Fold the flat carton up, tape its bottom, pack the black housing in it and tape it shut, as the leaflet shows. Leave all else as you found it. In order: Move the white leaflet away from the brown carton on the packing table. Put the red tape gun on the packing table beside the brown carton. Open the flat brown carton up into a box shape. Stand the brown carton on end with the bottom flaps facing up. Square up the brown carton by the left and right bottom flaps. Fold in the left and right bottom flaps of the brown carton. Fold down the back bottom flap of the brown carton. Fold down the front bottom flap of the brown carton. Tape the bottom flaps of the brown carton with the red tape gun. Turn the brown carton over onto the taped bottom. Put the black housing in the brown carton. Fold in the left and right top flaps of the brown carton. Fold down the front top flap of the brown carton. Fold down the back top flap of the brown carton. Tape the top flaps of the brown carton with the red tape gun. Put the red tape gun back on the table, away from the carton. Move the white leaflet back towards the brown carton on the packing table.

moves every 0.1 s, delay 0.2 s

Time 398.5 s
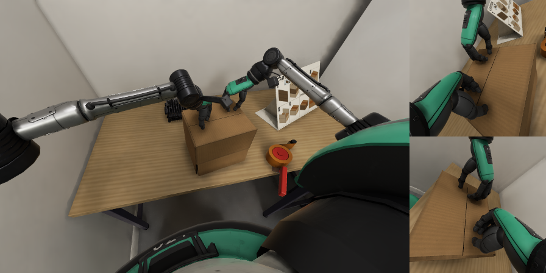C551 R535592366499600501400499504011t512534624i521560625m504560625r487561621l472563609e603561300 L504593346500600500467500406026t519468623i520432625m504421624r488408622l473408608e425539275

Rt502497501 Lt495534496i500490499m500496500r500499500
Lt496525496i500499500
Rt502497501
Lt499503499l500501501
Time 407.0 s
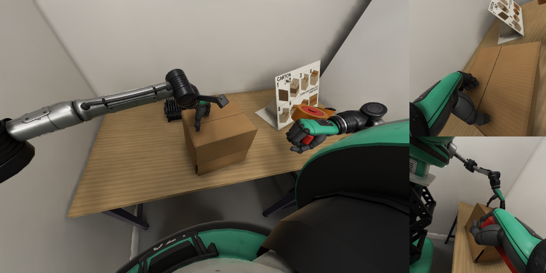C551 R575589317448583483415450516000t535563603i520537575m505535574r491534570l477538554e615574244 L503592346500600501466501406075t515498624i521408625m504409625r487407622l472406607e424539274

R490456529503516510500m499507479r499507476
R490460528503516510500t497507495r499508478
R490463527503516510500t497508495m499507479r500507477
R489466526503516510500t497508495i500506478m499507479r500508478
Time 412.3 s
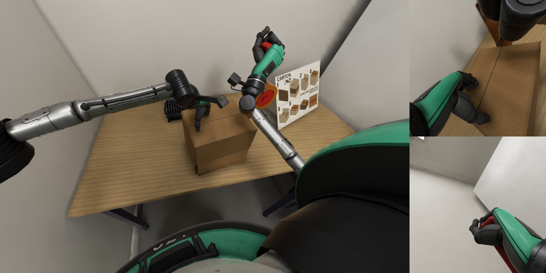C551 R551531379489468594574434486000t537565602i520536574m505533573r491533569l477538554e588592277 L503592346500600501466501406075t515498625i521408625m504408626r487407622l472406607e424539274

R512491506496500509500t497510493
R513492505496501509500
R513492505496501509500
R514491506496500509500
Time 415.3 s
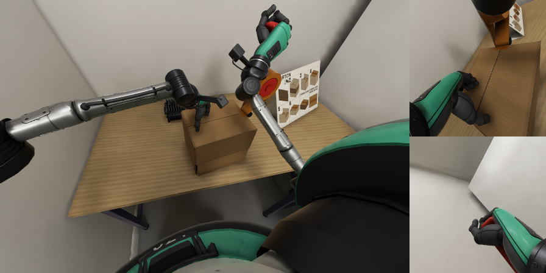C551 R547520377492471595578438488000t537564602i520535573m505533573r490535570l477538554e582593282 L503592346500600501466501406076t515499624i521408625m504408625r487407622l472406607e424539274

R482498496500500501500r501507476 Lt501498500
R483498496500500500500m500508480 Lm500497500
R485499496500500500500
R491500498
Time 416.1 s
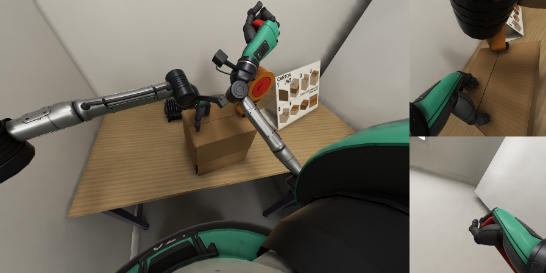C551 R539518374490469594575435487000t537564602i520535573m506533573r490534570l477538554e579593284 L503592346500600501466501406076t516498624i521408625m504408625r487407622l472406607e424539274

R504502505498501502500m499508480r501508478
R510504508497502505500r501508477 Lt499498501m499499501
R513507509496503507500r501508478
R514509510496503508500r501508477
R513511510496503508500r501508478
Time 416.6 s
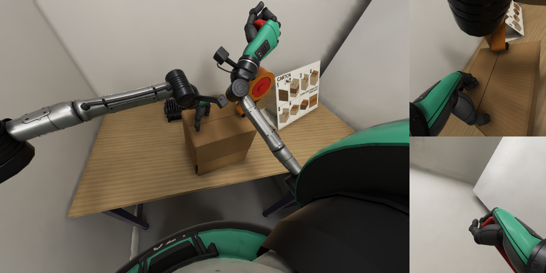C551 R542518376493471595577438487000t537564602i520535573m505533573r490534570l477538554e577594284 L503592346500600501466501406075t515498624i521408625m504408625r487407622l472406607e424539274

R512512510496502507500r501508476e496501500
R507511508498502505500r501508478
R502509506r501508476
Rr501508478 Lt500500499
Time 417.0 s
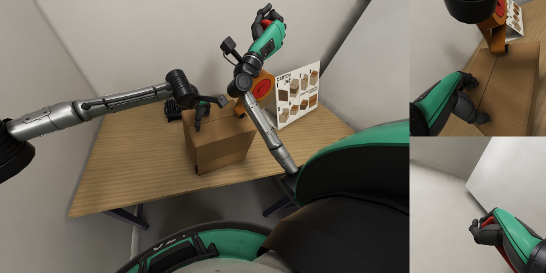C551 R548520379498476597583445488000t537564602i520535573m506533573r491534570l477538554e575594285 L503592346500600501466501406075t515497625i521408625m504407625r487407622l472406607e425539275

R499508503501500500500r501508477
Rr501508478 Lm500500501
R499507503r501508477
Rr501508478 L497504500t500500501m500501501
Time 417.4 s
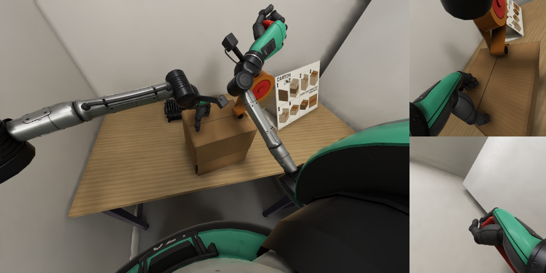C551 R548520379499477597584446488000t537565602i520535573m506533573r491534570l477538554e574594285 L503592346500600501466501406075t515498624i521408625m504407625r487407622l472406607e424539275

R497507503r501508477 L488489496
R494507502r501508478 L477471493
R492507500r501508477 L471455492m500501499e475477488
R492506498r501508478 L471451493501499500500m500500499e475475486
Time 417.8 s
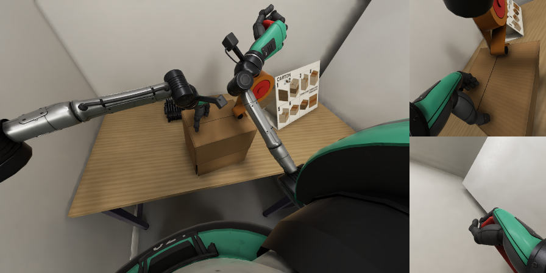C551 R548520379499478598584447489000t537565602i520535573m506533573r491534570l477538554e573594285 L500589344500600501466501406075t515498625i521408625m504408626r487407622l472406607e419537272

R494506499r501508477 L473449498507496501500e477476485
R495506500r501508478 L476449503512492502500e481479486
R496506501r501508477 L477448506516490502500e485479487
R494507500r501508478 L478449506517490502500e487479487
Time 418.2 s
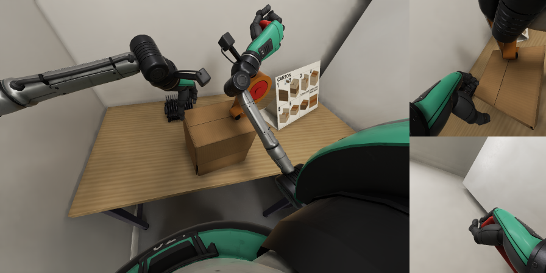C551 R545520378499478598584447489000t537565602i520535573m506533573r491534570l477538554e572595285 L488569343499600508470507405075t515498625i521408625m504408625r487407622l472406607e411527266

R487507497503500496500r501508477 L479448506517491502500
R479508495504501494500r501508478 L480449506516491502500
R476509494504501493500r501508477 L481449508517490501500
R476510494504500494500r500508478 L481449509517490502500e496481491
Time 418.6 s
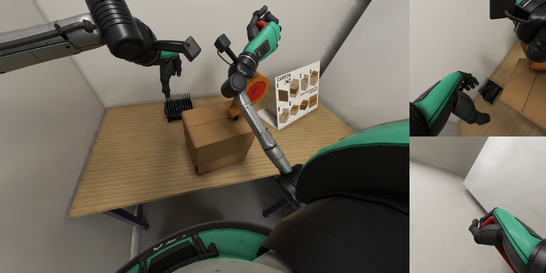C551 R541521376499477597582444488000t537565602i520535573m506533573r491534570l477538554e570595285 L478545346493594534485533407075t515498625i521408625m504408625r487407622l472406607e406520262

R476511494505500493500r500508476 L480449510517490502500
R477512494505500493500r500508478 L479450510517490502500
R477513495505500494500r500507476 L479451511517490502500
R476513495504500494500r500508478e502499500 L479453511517490502500e500487495
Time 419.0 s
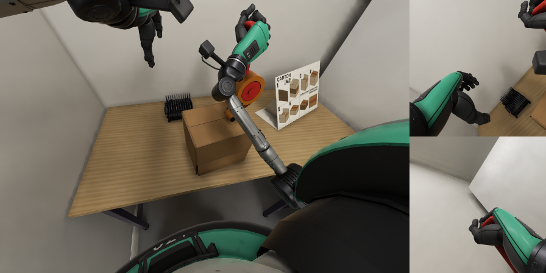C551 R532519373497475597578439486000t537565602i520535573m506533573r491534570l477538554e568596286 L470525349485584552495552415075t515498625i521408625m504408625r487407622l472406607e404512258

R475513495504500495500r500507476 L480453512517490502500e502486496
R476512496504500496500r500507478 L482457512516491502500e503489498
R476512496504500497500r500507476 L489474509510494501500e502494499
R476512495504500497500 L496491505
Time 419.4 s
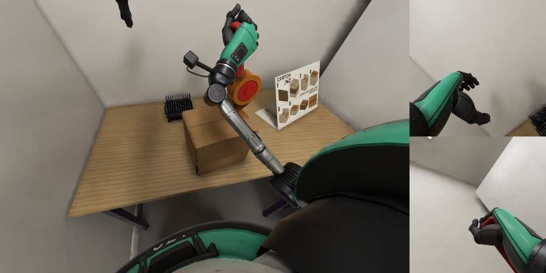C551 R522519369494472596570431484000t537564602i520535573m506533573r491535570l477538554e567595287 L460502354473566570505573432075t515498625i521408625m504408625r487407622l472406607e405508257

R476512494504500498500
R476511494504500500500
R476510495503499500500r500507478
R476509495503499500500r500507476
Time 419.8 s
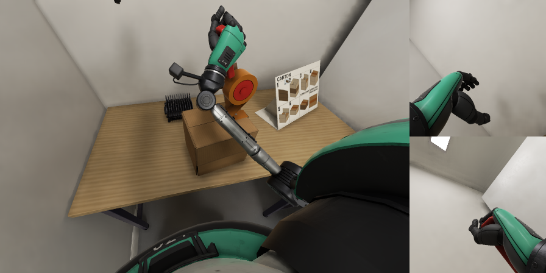C551 R514520365491469595563425481000t537564602i520535573m505533573r490535570l477538554e566595287 L459499354472564571507576435075t515498625i521408625m504408625r487407622l472406607e405507256

R476508495503500501500
R477507493503500501500r500507478
R478507493503500500500e489499503
R479507493503500499500e491498504
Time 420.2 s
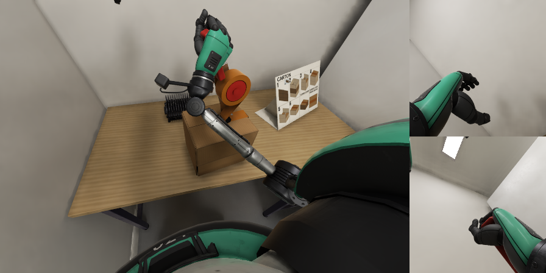C551 R503521361488467594557421479000t537564602i520535573m505533573r490534570l477538554e562595288 L459499354472564571507576435075t515498625i521408625m504408625r487407622l472406607e405507256

R480507493503499499500r500507476
R479507492502499499500
R478507492502499499500r500507478
R479506492502500499500r500507476
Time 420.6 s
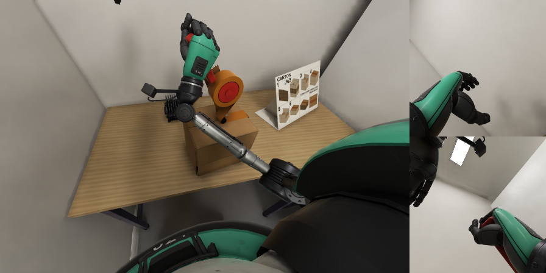C551 R494522358486464592552418476000t537564602i520535573m505533573r490534570l477538554e560595289 L459499354472564571507576435075t515498625i521408625m504408625r487407622l472406607e405507256

R487505495501500500500r500507478
hold
R499503500r501507476
hold
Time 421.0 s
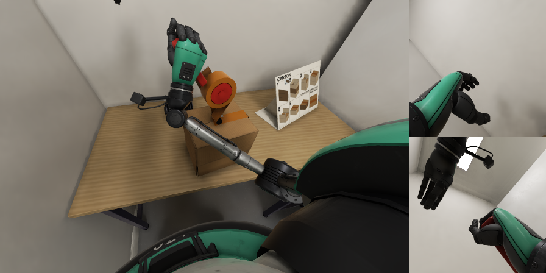C551 R489523356484463591548416474000t537564602i519535573m505533573r490534570l477538554e558595289 L459499354472564571507576435075t515498625i521408625m504408625r487407622l472406607e405507256

hold
Rr500508478
Rr501507476 L499500500
Rr500508478
Rr501507476
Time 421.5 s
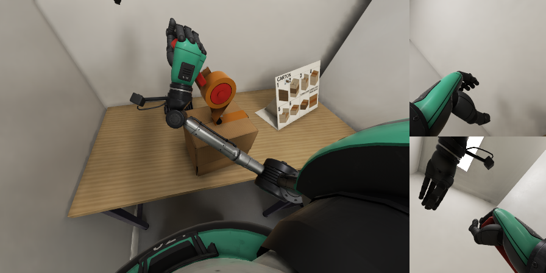C551 R488523355484463591548416474000t537564602i519535573m505533573r490534570l477538554e557595289 L459499354472564571507576435075t515498625i521408625m504408625r487407622l472406607e405507256

Rr501508478
Rm499508481r501507476
Rr500508478
R496504499500500501500r501507476
R487506496501500499500r501508478
R481508494502500498500r501507476
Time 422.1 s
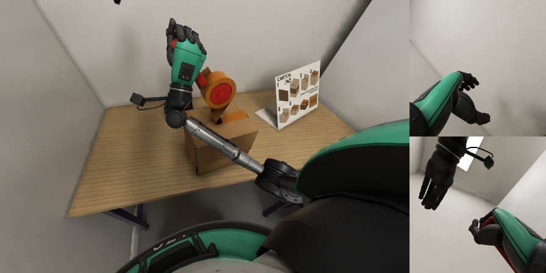C551 R488523355484463591548416474000t537564602i519535573m505533573r490534570l477538554e557595289 L459499354472564571507576435075t515498625i521408625m504408625r487407622l472406607e405507256

R479509492502500498500r501508478
R479509491502500497500r501507476
R478509491501500497500r501508478e490499502
R477509491501499498500m500508481
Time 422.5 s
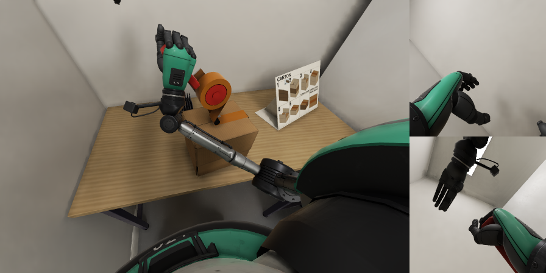C551 R480525352481461590541414471000t537564602i520535573m505533573r490534570l477538554e555594289 L459499354472564571507576435075t515498625i521408625m504408625r487407622l472406607e405507256

R478509491501499498500r501507476
R479510491501500497500r501508478
R479510491501500497500
R479510491502500497500r501507476
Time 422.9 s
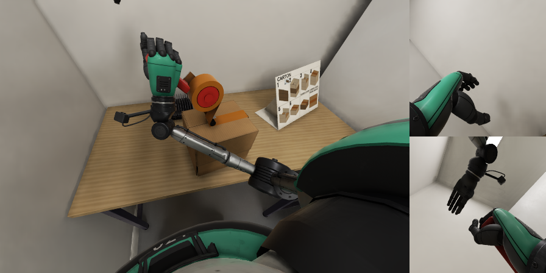C551 R471528348478460589534411469000t537564602i520535573m506533573r491534570l477538554e551594290 L459499354472564571507576435075t515498625i521408625m504408625r487407622l472406607e405507256

R479511491502500498500r501508478
R479512492501500497500
R479513492501499497500r501507476
R480514493501499497500r500508478
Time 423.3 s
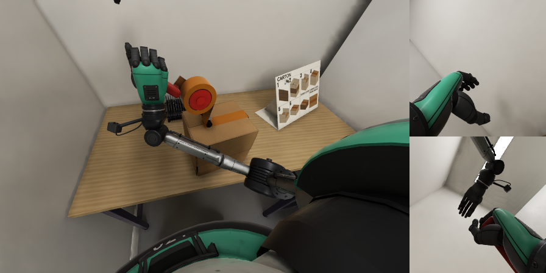C551 R462532344475459587527410465000t537564602i520535573m506533573r491534570l477538554e548594290 L459499354472564571507576435075t515498625i521408625m504408625r487407622l472406607e405507256

R482514494501500497500r501507476e490498501
R482514494501500498500e490497501
R482513493501500498500
R481512493501499498500m499508481r501507478
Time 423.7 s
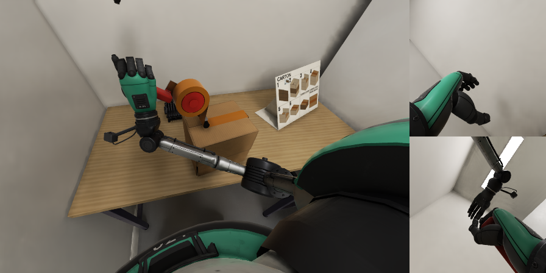C551 R453538341470458586517409462000t537564602i519535573m506533573r490534570l477538554e546593290 L459499354472564571507576435075t515498625i521408625m504408625r487407622l472406607e405507256

R480511493501499498500r501507476
R479511493501499498500r501508478
R480512493501500498500
R484510494500500499500r501507476
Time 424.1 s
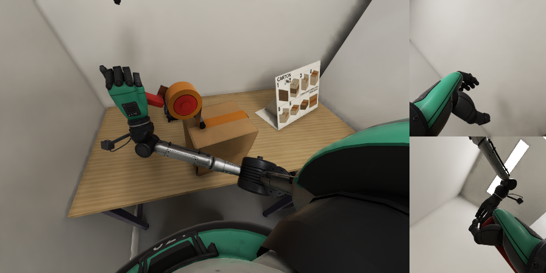C551 R445541338467458584511409459000t537564602i519535573m505533573r490534570l477538554e542592290 L459499354472564571507576435075t515498625i521408625m504408625r487407622l472406607e405507256

hold
Rr501508478
Rr501507476
Rr501508478
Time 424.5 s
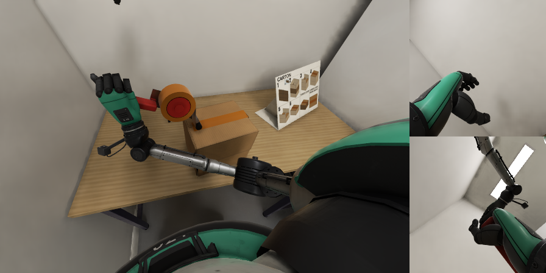C551 R441544337465458584507410458000t537564602i519535573m505533573r490534570l477538554e540592290 L459499354472564571507576435075t515498625i521408625m504408625r487407622l472406607e405507256

Rt496510495i501508480 L508502499496502499500
Rr501507476 L523507497489504498500
L535511496484506497500
Rr501508478 L540513496483507497500
Rr501507476 L540513496482507497500
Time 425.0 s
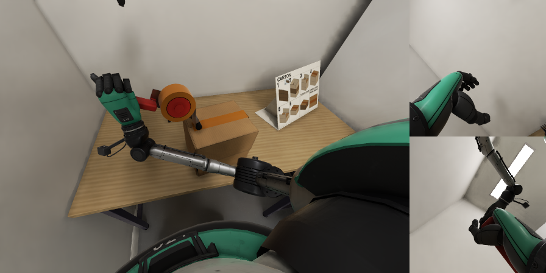C551 R441544337465458584507410458000t537564603i520535573m505533573r490534570l477538554e540592290 L465502353476571566506569427075t515498625i521408625m504408625r487407622l472406607e410505259

Rr501508478 L540513496482507497500e525493514
L539512496482507496500e527494514
Rr501507476 L538513497483507496500e527497514
Rt496511493r501508478 L538513497483508496500
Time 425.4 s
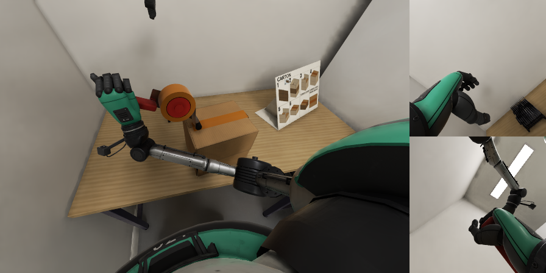C551 R441543337465458584507410458000t537564603i520535573m505533573r490534570l477538554e540592290 L482508351485587547500548412075t515498625i521408625m504408625r487407622l472406607e420503265

Rr501507476 L537512498482507497500
Rm500508481r501508478 L537513498482507497500
L538514497483507496500e534495509
Rr501507476 L536518497484507497500e531491504
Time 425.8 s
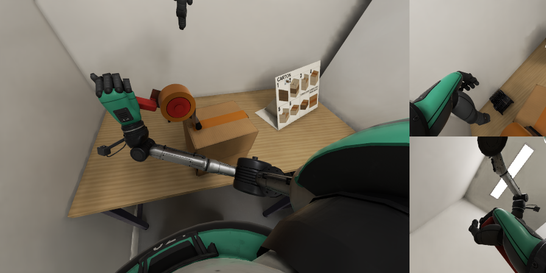C551 R441544337465458584507410458000t537564603i520535573m505533573r490534570l477538554e540592290 L498514349493597524493523403075t515498625i521408625m504408625r487407622l472406607e433503272

Rr500508478 L531523498486506497500e526492502
Ri500508480 L524533500490504498500e516496501
Rr501507476 L515544502e504498500
Rt497510493r501508478 L509551503e496505502
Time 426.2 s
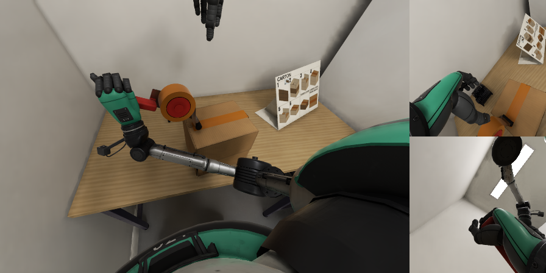C551 R441543337465458584507410458000t537564603i520535573m506533573r490534570l477538554e539592290 L512522347499600502484502401075t515498625i521408625m504408625r487407622l472406607e444500273

Rm499508481 L505555503e493514505
Rr501507476 L504555503e494524509
Rr501508478 L505555503
R501500501i501508480r501507476 L506554503
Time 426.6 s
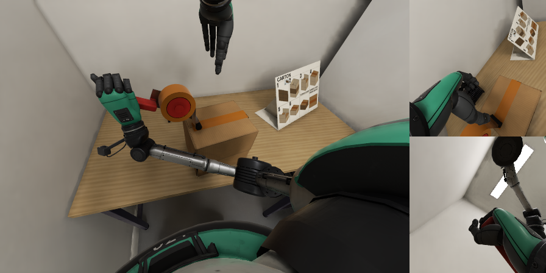C551 R441544337465458584507410458000t537564602i519535573m505533573r490534570l477538554e540592290 L516544348499600500484500401075t515498625i521408625m504408625r487407622l472406607e442506275

Rt497510495r501508478 L506554502e500533509
Re495500499 L506554501e500541509
Rr501507476 L505555502e501544507
Rt496510494 L505550503e503541504
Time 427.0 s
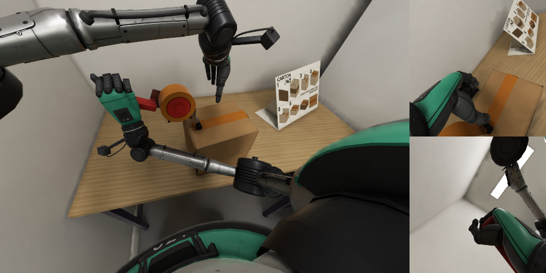C551 R441544337465458584507409458000t538564602i520535573m505533573r491534570l477538554e539592290 L518567349499600500484500401075t515498625i521408625m504408625r487407622l472406607e442520279

Rr501508478 L505541502e504535502
Rr501507476 L504532500e503527500
Rr501508478 L502526499e501523499
L501518499e501516499
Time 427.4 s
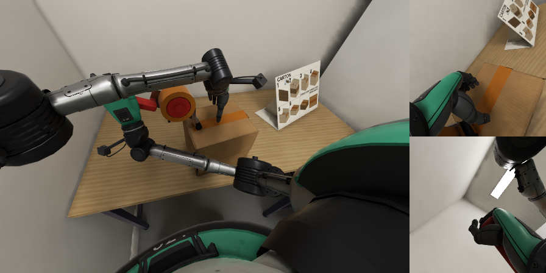C551 R441544337465458584507409458000t538564603i520535573m505533573r491534570l477538554e540592290 L520586350500600500484500401075t515498625i521408625m504408625r487407622l472406607e444534280

Rr501507476
hold
Rr501508478 L500501500
Rm500508481r501507476
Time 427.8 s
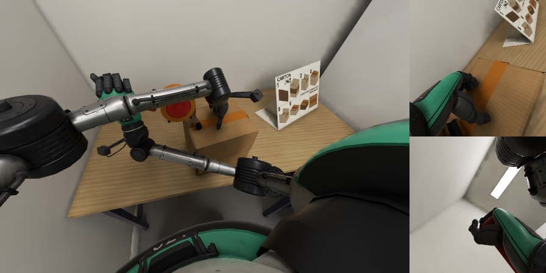C551 R441544337465458584507409458000t538564603i520535573m505533573r491534570l477538554e540592290 L521592349500600500484500401075t515498625i521408625m504408625r487407622l472406607e444539280

R498502499500500503500r501508478 L500503500
R491504496500500501500 L500507501
R486506494500500500500t495510494r501507476 L500509500t500500499
R484507493500500500500
R484507494500500499500t496510494
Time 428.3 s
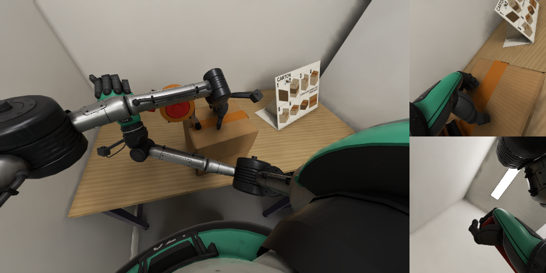C551 R438545336464458584506410457000t538564603i520535573m506533573r491534570l477538554e537592290 L521592350500600501484501401076t515499625i521408625m504409625r487407622l472406607e444539280

R485506494500501499500t497510494r500508478 Lt500498500
R486507495500501499500r501507476 Lm501499502
R485510495501500498500r500508478 Lt500498501i500501500
R484512496501500498500i501508481r501507476e488494502
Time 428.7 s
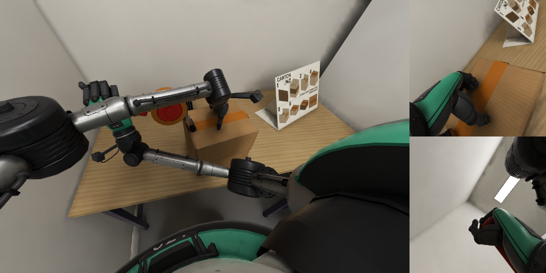C551 R432547332463458583501411455000t537564603i520535573m506533573r491534570l477538554e533591288 L521593350500600501484501401076t515499624i521408625m504409624r487407622l472406607e444539280

R484512496500500498500m499508481r500508478e488492506 Lt500497501m500498502
R491512499500500499500r500507476e493493506
R500511502r500508478
R507511504r500508477
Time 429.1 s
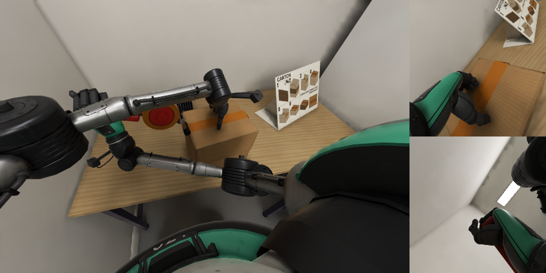C551 R425552330462458582497411454000t538564602i520535573m505533573r491534570l477538554e529588290 L521592350500600501484501401076t515499624i521408625m504409625r487407622l472406607e444539280

R510512505500500498500r500508478 Lt500497500m500497501
R509513505r500508477
R506514505i500508481r500508478
R503515504
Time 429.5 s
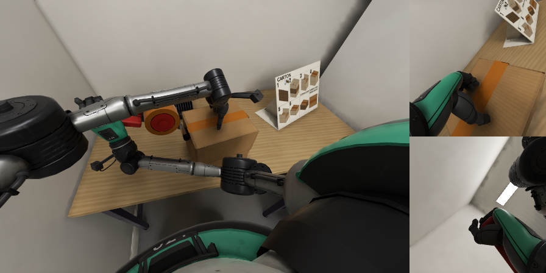C551 R428557331463457582499411454000t538565602i520535573m505533573r491533569l477538554e530589289 L521592350500600501484501401075t515498624i521408625m504408625r487407622l472406607e444539280

R501514504
R501511504
hold
hold
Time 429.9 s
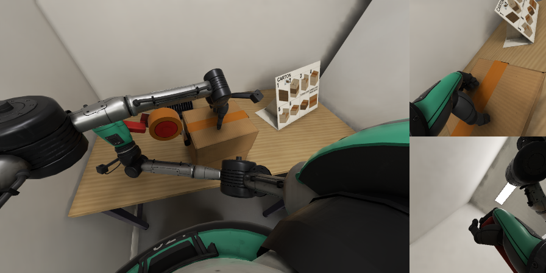C551 R428563331463457583500411454000t538565602i519535573m505533573r491533569l477538554e529589288 L521592350500600501484501401075t515498624i521408625m504408625r487407622l472406607e444539280

L500509501
hold
R495497501i501508481e503497507 Lm501498501
R484491496500499496500e492490510
R477483492499499498500e485484511 Lt500497501
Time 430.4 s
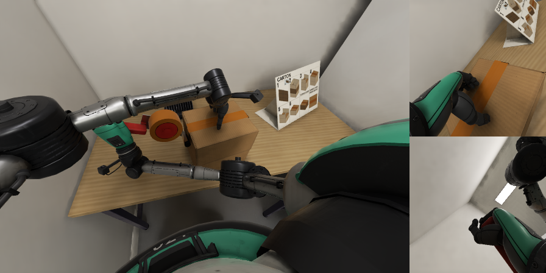C551 R428564331463457583500411454000t538565602i519535573m505533573r491533569l477538554e528589288 L521592350500600501484501401075t515498624i521408625m504408625r487407622l472406607e444539280

R476478492499499499500e483483511
R479475494499499499500e485482511
R482473495499500499500e487481512
R484470495499500499500e487479511 L500509500499500500500
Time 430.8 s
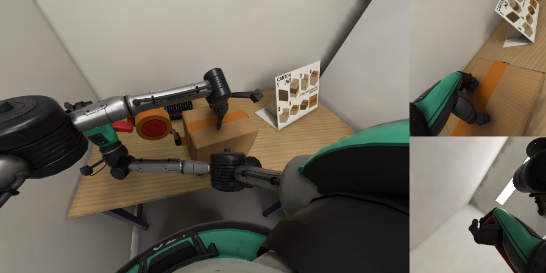C551 R418554326463457583502411455000t538565602i519535573m505533573r491533569l477538554e520581291 L521592350500600501484501401075t515498625i521408625m504408625r487407622l472406607e444539280

R484470495499500500500e487478510
R487476497e490482508
R493489499e496492506
R499497502e502498504 Lt500497500m500497501
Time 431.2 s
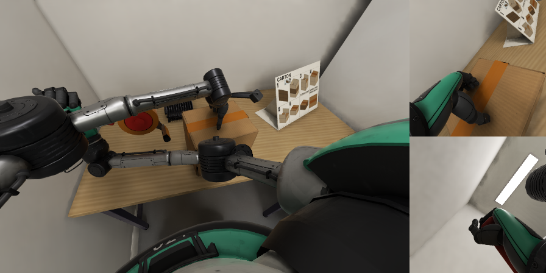C551 R412544324464457583504411455000t538565602i519535573m505533573r491533569l477538554e513573294 L521592350500600501484501401075t515498625i521408625m504408625r487407622l472406607e444539280

hold
hold
Rm500509482 Lt500497500
hold
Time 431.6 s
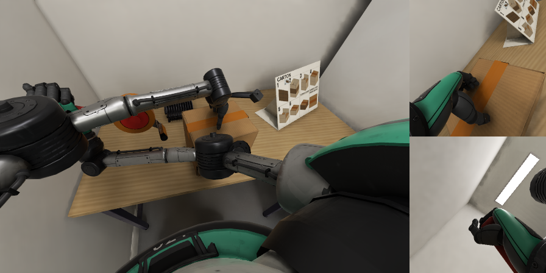C551 R412543324464457583504411455000t538565602i519535573m506533573r491533569l477538554e513572295 L521592350500600501484501401075t515498624i521408625m504408625r487407622l472406607e444539280

L500497500t500503500i500495500m501492501r500495500l500496498
L501476500t500504500m501491501
L501455502t500505500m500494500
L497445501t500503500m500501499l500499500
L493446500m499503499e494467498
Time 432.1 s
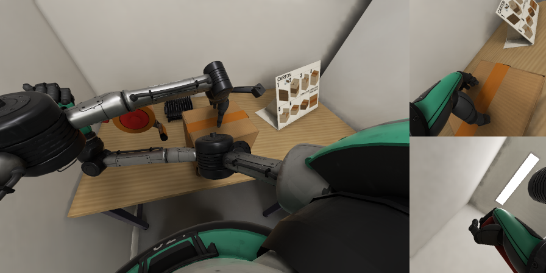C551 R412543324464457583504410456000t538565602i519535573m506533573r491533569l477538554e513572294 L521580349500600500484500401085t515502624i521404625m504400626r487403622l472402606e444535279

L488448499m500503499e491460496
L487449500e492457493
L487450501m500501500e495462493
L488450501e497464491
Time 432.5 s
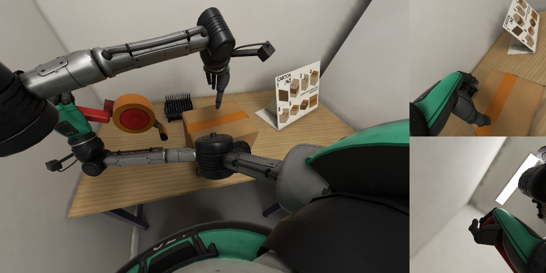C551 R412544324464457583504411456000t538565602i519535573m506533573r491533569l477538554e513572294 L517562350500600500484500401085t515503624i521404625m504403625r487403622l472402606e441521278

Rr499508478 L487446500e498464489
L486445500e499464487
L485449499
L481454499503499501500
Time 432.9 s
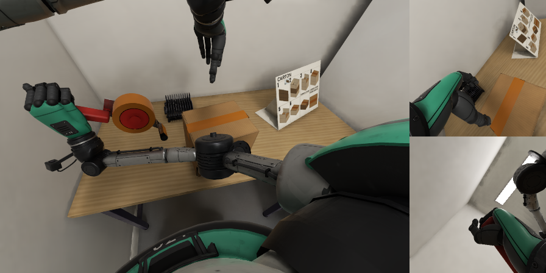C551 R412543324464457583504410456000t538565602i519535573m506533573r491533569l477538554e513572294 L511540350500600500484500401084t515503624i521404625m504403625r487403622l472402606e440505274

L476461499509497501500
R504497501498498495500 L471468499514495502500
R512493501496493490500e536502527 L468473499516493503500
R520490502494490485500e551501535 L467475499517493504500
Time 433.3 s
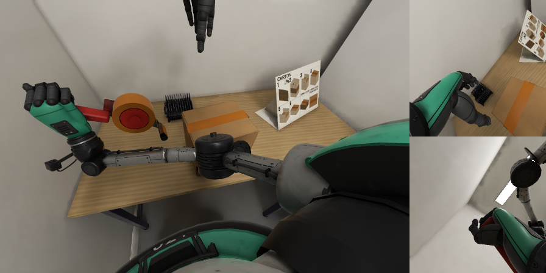C551 R412543324463459583503410457000t538565602i519535573m506533573r491533569l477538554e514573295 L502523350498599511487511401084t515503624i521404625m504403625r487403622l472402606e434498269

R525489502494488484500 L468476498517494504500
R525489501494488484500 L468477499517494503500
R524489499495488484500 L467480500517493503500
R523489499495488484500 L467480500517493503500
